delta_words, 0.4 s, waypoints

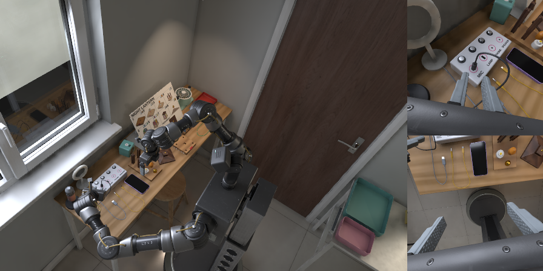R -65 1389 951, 0 100 0, 46 0 89, 110. L -334 1625 922, 4 68 73, 100 3 -7, 24. Base. Camera 1744, 12 76 64, 99 -15 0

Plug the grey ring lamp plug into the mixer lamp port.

R right 0 L right 22 up 19 near 43 tipnear 9 cw 16 tipleft 20
